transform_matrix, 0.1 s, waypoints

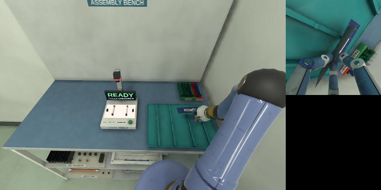R 518 -193 54, 57 7 -82, 82 -2 57, 1, tips 0 -9 147, 7 4 147, -7 4 147. Base. Head 0 46. Camera 21 151 737, 70 0 -72, 0 -100 0
matrix: -0.022 0.821 0.571 0.518 0.997 -0.022 0.070 -0.193 0.070 0.571 -0.818 0.054; gripper: 0.001; thumb: 0.000 -0.009 0.147; index: 0.007 0.004 0.147; middle: -0.007 0.004 0.147
base: 0.000 0.000 0.000
head: 0.000 0.798

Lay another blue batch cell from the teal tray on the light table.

matrix: -0.030 0.822 0.569 0.518 0.997 -0.016 0.076 -0.191 0.072 0.569 -0.819 0.064; gripper: 0.000; thumb: 0.000 -0.002 0.143; index: 0.000 0.000 0.142; middle: -0.001 0.000 0.143
head: -0.014 0.788
